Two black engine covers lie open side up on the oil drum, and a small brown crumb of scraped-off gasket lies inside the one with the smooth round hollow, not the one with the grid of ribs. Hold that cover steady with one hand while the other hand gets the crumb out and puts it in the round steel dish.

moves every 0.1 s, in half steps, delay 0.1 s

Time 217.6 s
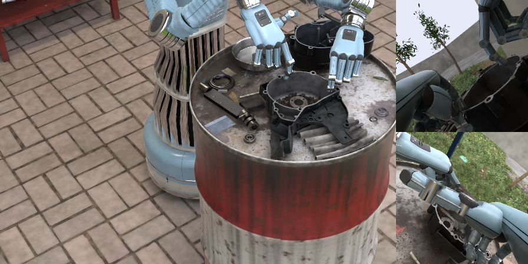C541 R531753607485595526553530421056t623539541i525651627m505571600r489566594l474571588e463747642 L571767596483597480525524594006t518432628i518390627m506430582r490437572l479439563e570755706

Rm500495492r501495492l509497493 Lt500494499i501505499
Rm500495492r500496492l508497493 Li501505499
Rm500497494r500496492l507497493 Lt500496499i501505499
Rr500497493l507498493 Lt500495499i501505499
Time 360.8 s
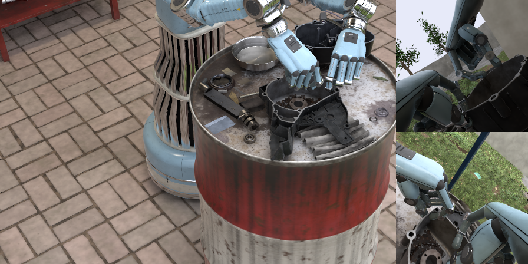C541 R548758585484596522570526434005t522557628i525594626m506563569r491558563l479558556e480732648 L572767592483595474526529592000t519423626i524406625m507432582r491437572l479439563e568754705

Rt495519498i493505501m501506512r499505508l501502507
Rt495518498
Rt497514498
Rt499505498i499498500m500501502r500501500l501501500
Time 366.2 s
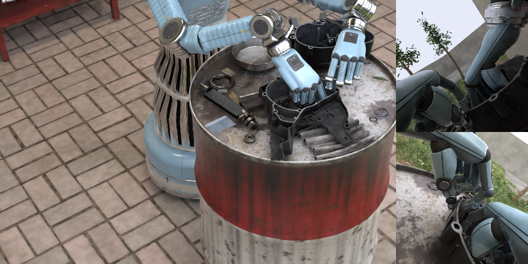C541 R555779594498598521561517423000t523574627i525594626m506563570r491558563l479558556e470756644 L571767592483595474526529592000t519423626i524406625m507432582r491437572l479439563e568754705

Ri499502501
Ri499502501
R500502500500504500500i499502501
R499502501499508501500
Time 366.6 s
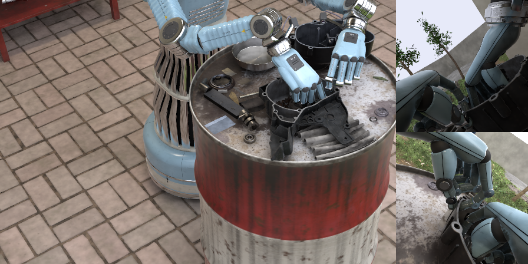C541 R555779594498598521561517422000t523574627i524595626m506563570r491558563l479558556e470756645 L572767592483595474526529592000t519423626i524406625m507432582r491437572l479439563e568754705

R499502501499512501500i501502501e499494499
R497502500500512503500i502501501
R497502500500510503500
Ri502501501
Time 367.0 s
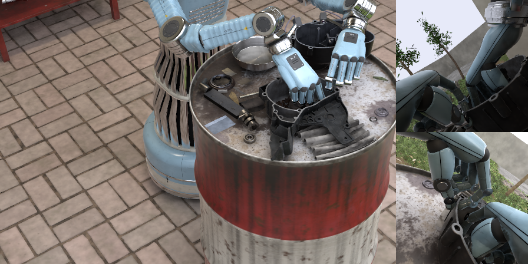C541 R555779594499598520554518418000t523574627i525595626m506563570r491558563l479558556e470755644 L572767592483595474526529592000t519423626i524406625m507432582r491437572l479439563e568754705

Ri501500500
hold
Ri499500500
R501502504500500500500i498500500
R498502504500504500500
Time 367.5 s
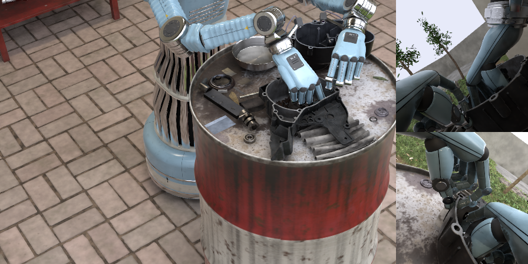C541 R555780594499598520553518417000t523574627i525595626m506563570r491558563l479558556e470755644 L572767592483595474526529592000t519423626i524406625m507432582r491437572l479439563e568754705

R497502503500506500500i498500500
R497500503499506501500i499500500
R497500503499504501500t499501500i501500500
hold
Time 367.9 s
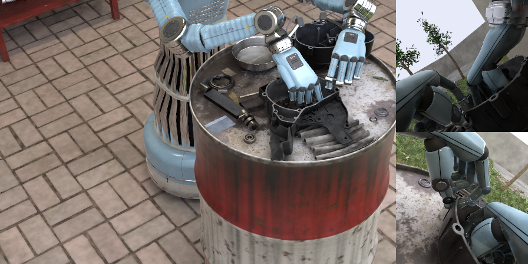C541 R554780594499598520550517415000t523574627i523595626m506563570r491558563l479558556e470755644 L571767592483595474526529592000t519423626i524406625m507432582r491437572l479439563e568754705

hold
Rt499499501
Rt499498501
R500484497500496500500
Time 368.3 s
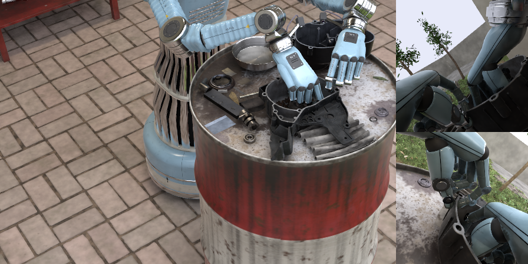C541 R554780594499598520549517415000t523574628i524594626m506563569r491558563l479558556e470755644 L571767592483595474526529592000t519423626i524406625m507432582r491437572l479439563e568754705

R500458494500488500500t499497500
R498430491497480497500t500497500
R488418487496474496500t500499500
R482428486496470496500t501500500
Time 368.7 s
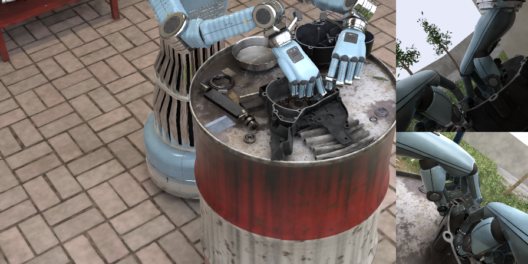C541 R554769593498598519559516421000t522570628i524594626m506563569r491558563l479558556e470748644 L572767592483595474526529592000t519423626i524406625m507431582r491437572l479439563e568754705

R482450495497468497500
R480470502497468497500t500502499
R478480506497470497500t500503499
R480486507499470496500
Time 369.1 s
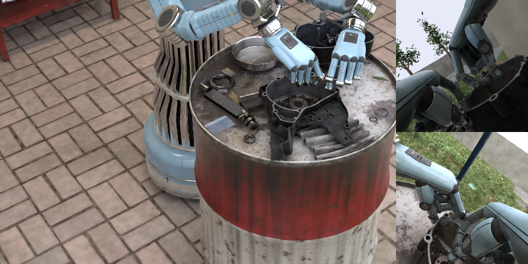C541 R550760592496599516576513437000t523572628i524594626m506563569r491558563l479558556e466745643 L572767592483595474526529592000t519423626i524406625m507431582r491437572l479439563e568754705

R480488507500468497500
R480490507500470497500
R480488507499470496500
R481488506499472499500
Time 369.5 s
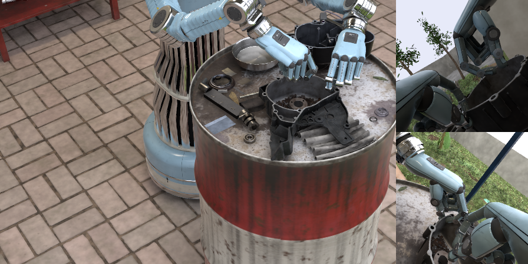C541 R545757593495599514589510456000t523574627i524594626m506563569r491558563l479558556e464745642 L572767592483595474526529592000t519423626i524406625m507431582r491437572l479439563e568754705

R486490505499478499500
R491492505499484499500
hold
hold
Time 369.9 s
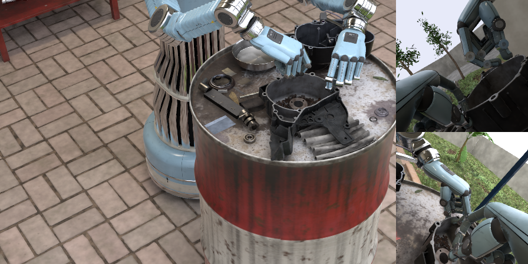C541 R543755594495599512595509470000t523574627i524594626m506563569r491558563l479558556e463743642 L572767592483595474526529592000t519423626i524406625m507431582r491437572l479439563e568754705

hold
Rt508502500i500510502
Rt507488502i499512503
Rt507483503i499512503
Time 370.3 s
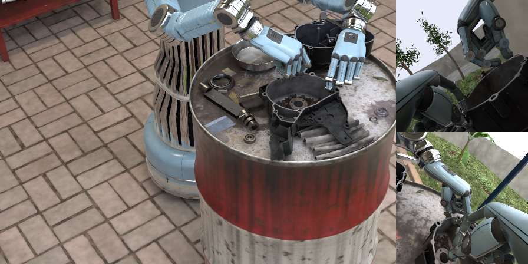C541 R543755594495599512595509470000t530569628i524604628m506563569r491558563l479558556e464743642 L572767592483595474526529592000t519423626i524406625m507431582r491437572l479439563e568754705

Rt507483502i498512502
Rt507483501i499512501
Rt508483500i500513501
Rt508483499i501513501
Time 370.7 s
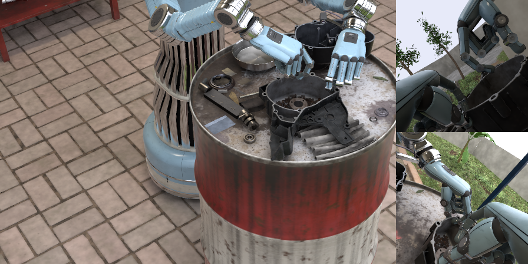C541 R543755594495599512595509470023t537550630i523617630m506563569r491558563l479558556e464743642 L572767592483595474526529592000t519423626i524406625m507431582r491437572l479439563e568754705

Rt508483497i501513500
Rt508483496i501513499
Rt508484495i501513498
Rt507484494i500513498
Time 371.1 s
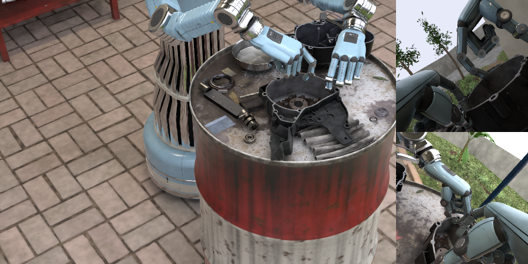C541 R543755594495599512595509470052t547530626i524633630m506563569r491558563l479558556e464743642 L572767592483595474526529592000t519423626i524406625m507431582r491437572l479439563e568754705

Rt508488494i500512498
Rt508491494i501508498
Rt508493494i501507499
Rt508496495i500505500
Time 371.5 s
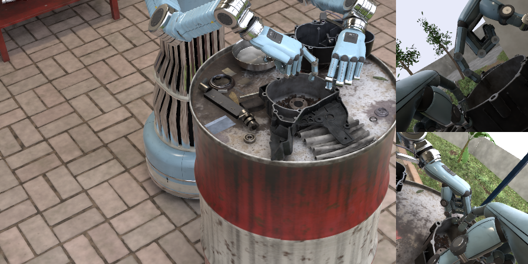C541 R543755594495599512595509470073t558515618i525647627m506563569r491558563l479558556e464743642 L572767592483595474526529592000t519423626i524406625m507431582r491437572l479439563e568754705

Rt509498496i500504500
Rt509500496i500504500
Rt508501496i500504500
Rt508498495i500504500
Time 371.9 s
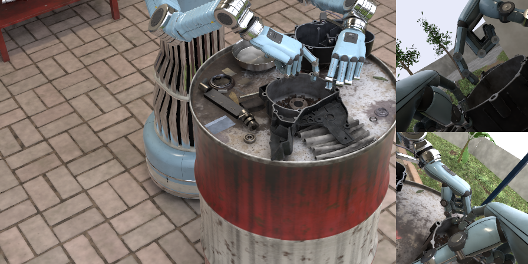C541 R543755594495599512595509470075t568516614i525651628m506563569r491558563l479558556e464743642 L572767592483595474526529592000t519423626i524406625m507431582r491437572l479439563e568754705

Rt508501496i500504500
Rt508500495
Rt507499494
Rt507499494
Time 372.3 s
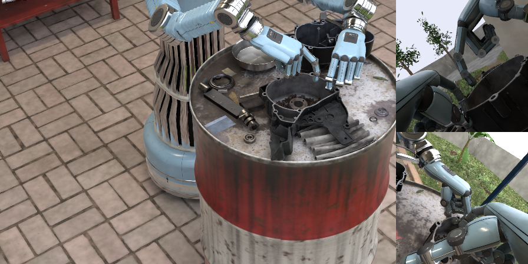C541 R543755594495599512595509470076t578517608i525656627m506563569r491558563l479558556e464743642 L572767592483595474526529592000t519423626i524406625m507431582r491437572l479439563e568754705

Rt508501495
Rt507500494
Rt507500494
Rt506498493
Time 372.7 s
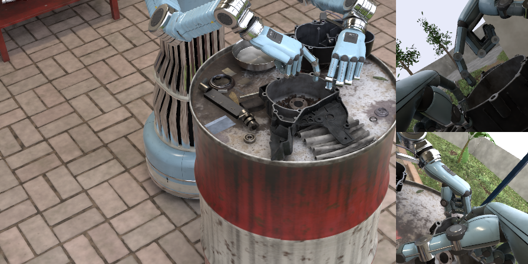C541 R543755594495599512595509470073t589520601i525656627m506563569r491558563l479558556e464743642 L572767592483595474526529592000t519423626i524406625m507431582r491437572l479439563e568754705

Rt507502494
Rt507503494
Rt506503494
Rt506503494
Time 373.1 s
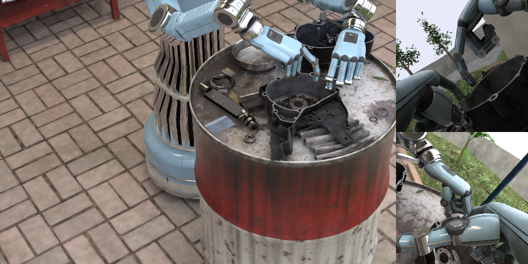C541 R543755594495599512595509470069t597524594i525656627m506563569r491558563l479558556e464743642 L572767592483595474526529592000t519423626i524406625m507431582r491437572l479439563e568754705

Rt506503494
Rt506502493
Rt506501493
Rt505501493
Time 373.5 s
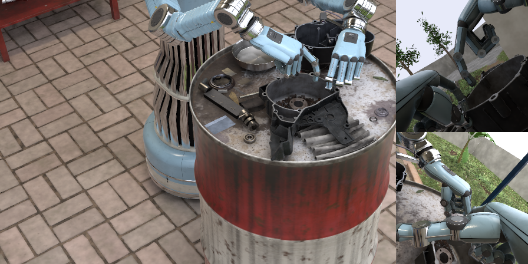C541 R543755594495599512595509470066t604526587i525656627m506563569r491558563l479558556e464743642 L572767592483595474526529592000t519423626i524406625m507431582r491437572l479439563e568754705

Rt505502493
Rt505502492
Rt505502492
Rt504502492
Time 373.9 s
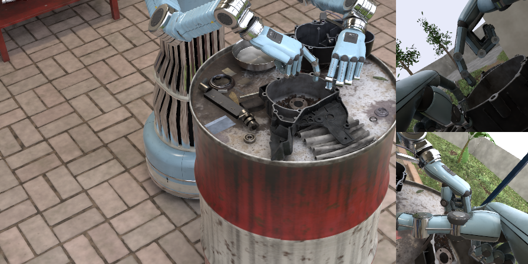C541 R543755594495599512595509470064t611529576i525656627m506563569r491558563l479558556e464743642 L572767592483595474526529592000t519423626i524406625m507431582r491437572l479439563e568754705

Rt504502492
Rt504502492
Rt504501492
Rt504501492
